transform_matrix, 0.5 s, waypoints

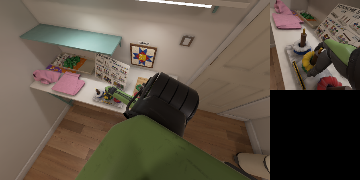R 534 -259 838, 17 24 -95, 81 -58 0, 79, tips 15 -2 125, 24 92 126, 6 92 125, -10 43 56. Base. Head -58 60. Camera 85 -57 1640, 26 -42 -87, -85 -53 0
matrix: 0.557 0.813 0.171 0.534 0.776 -0.583 0.243 -0.259 0.297 -0.002 -0.955 0.838; gripper: 0.079; thumb: 0.015 -0.002 0.125; index: 0.024 0.092 0.126; middle: 0.006 0.092 0.125; ring: -0.010 0.043 0.056
base: 0.000 0.000 0.000
head: -1.012 1.049

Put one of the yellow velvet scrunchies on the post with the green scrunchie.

matrix: 0.557 0.813 0.171 0.533 0.776 -0.583 0.243 -0.259 0.297 -0.003 -0.955 0.838; gripper: 0.088; thumb: 0.014 -0.008 0.125; index: 0.024 0.096 0.126; middle: 0.006 0.098 0.125
